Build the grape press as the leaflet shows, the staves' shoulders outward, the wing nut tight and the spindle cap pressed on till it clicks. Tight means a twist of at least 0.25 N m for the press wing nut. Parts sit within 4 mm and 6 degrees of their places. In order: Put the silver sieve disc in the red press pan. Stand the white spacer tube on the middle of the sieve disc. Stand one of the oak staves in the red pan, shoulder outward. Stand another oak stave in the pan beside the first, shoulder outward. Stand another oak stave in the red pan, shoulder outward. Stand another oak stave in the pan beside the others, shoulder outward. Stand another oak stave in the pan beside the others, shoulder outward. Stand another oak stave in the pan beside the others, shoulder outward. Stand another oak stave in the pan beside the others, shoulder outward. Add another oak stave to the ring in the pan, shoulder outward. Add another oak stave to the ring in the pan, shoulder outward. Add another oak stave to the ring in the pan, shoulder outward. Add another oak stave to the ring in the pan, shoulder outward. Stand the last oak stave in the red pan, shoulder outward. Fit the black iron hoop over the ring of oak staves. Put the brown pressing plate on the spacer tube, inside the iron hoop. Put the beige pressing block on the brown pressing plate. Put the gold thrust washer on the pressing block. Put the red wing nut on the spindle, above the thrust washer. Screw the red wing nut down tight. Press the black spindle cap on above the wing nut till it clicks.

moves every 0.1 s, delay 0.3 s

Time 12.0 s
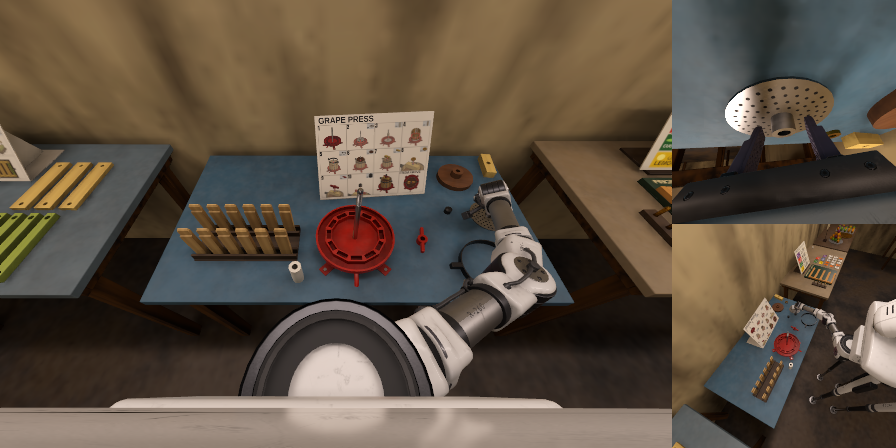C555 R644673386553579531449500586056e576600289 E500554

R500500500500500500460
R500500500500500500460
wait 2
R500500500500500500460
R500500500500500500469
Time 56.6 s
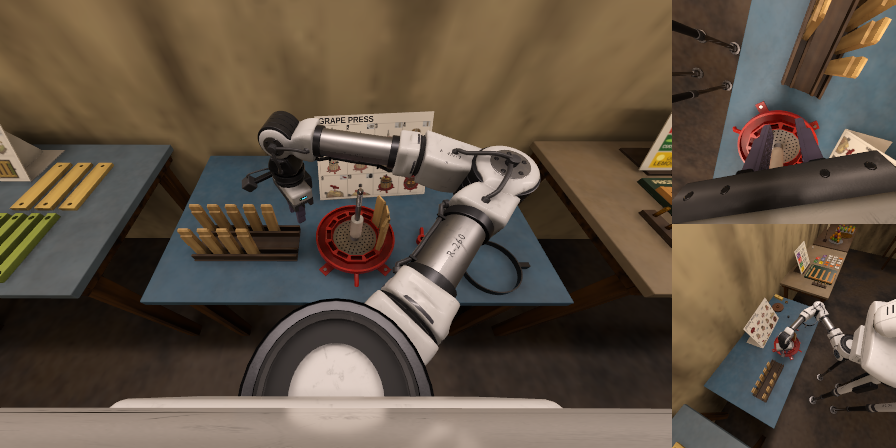C555 R467623345500600499449501586032e550564323 E500554

R430508520501517501500
R430508519501516501500
R431507520501515500500
R433505521501514500500
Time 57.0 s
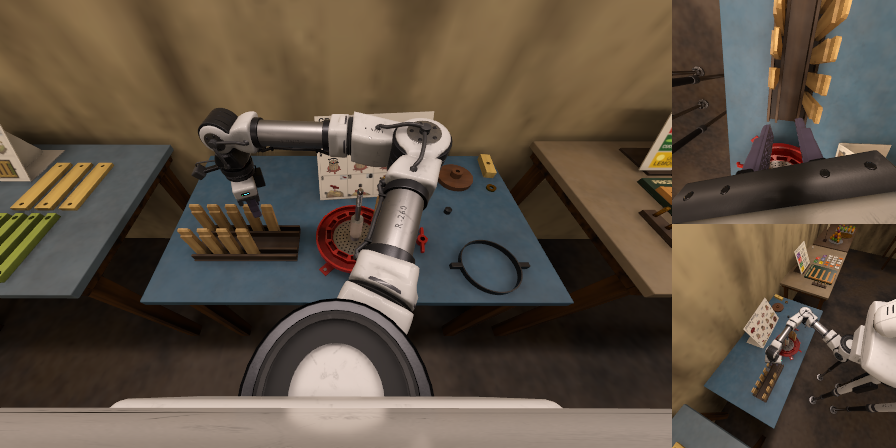C555 R438625352500600499471501596032e523564335 E500554

R434505520501512500500
R437507518501509501500
R447510515501505501500
R462513511
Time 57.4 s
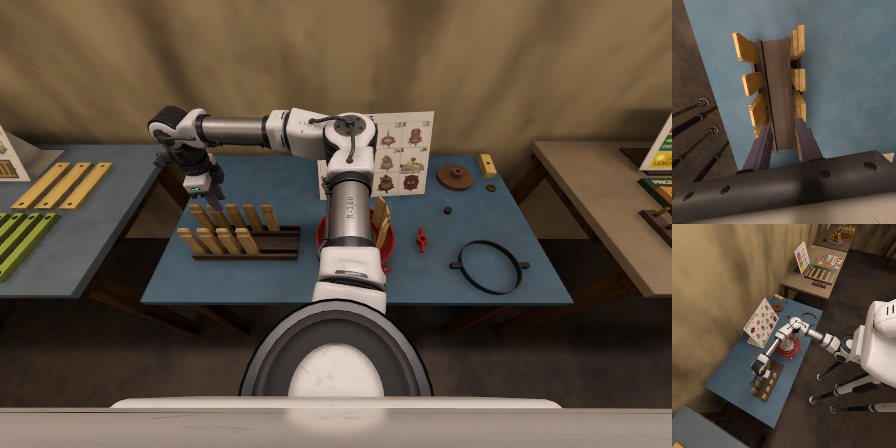C555 R411627359501600499491501600032e495566339 E500554

R480510507
hold
hold
R501500501500500500500
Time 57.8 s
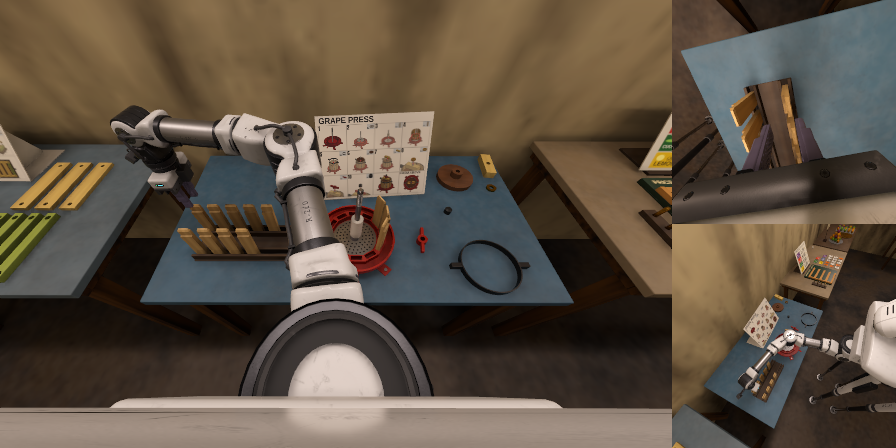C555 R391631364500600499497501600032e476569336 E500554

hold
hold
R499514503500502500500
R498526506501503500500
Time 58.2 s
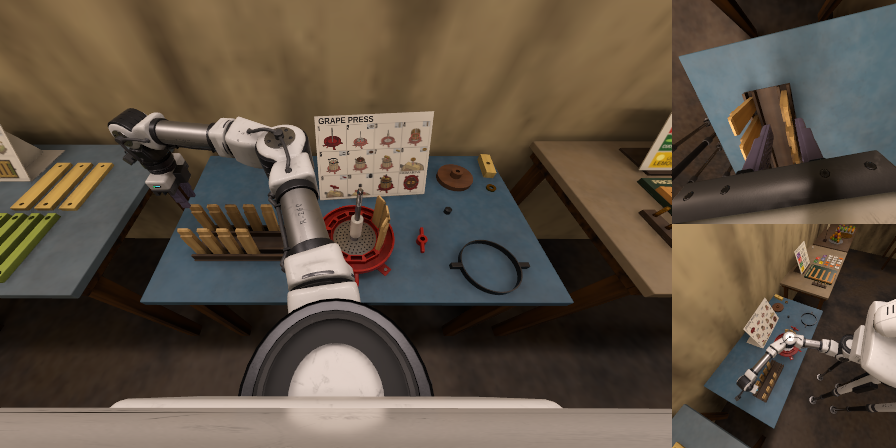C555 R391632364500600500497500600032e476569336 E500554

R498531506
R499523504
R500513501
hold
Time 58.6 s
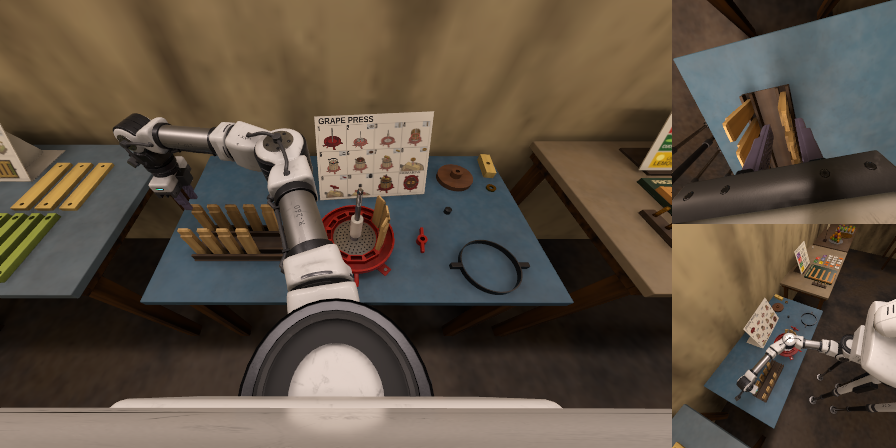C555 R390637365500600500499500600032e475572336 E500554

hold
R500500500500500500468
hold
hold
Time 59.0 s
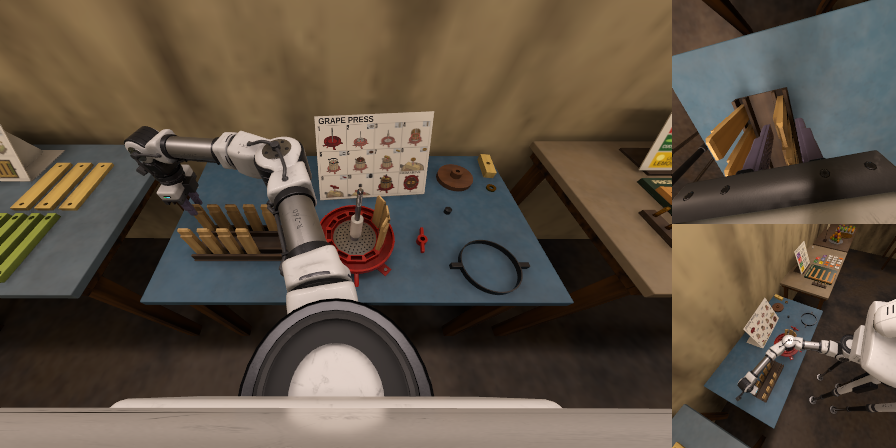C555 R390643366500600500500500600032e474575336 E500554

hold
hold
hold
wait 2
R501484501
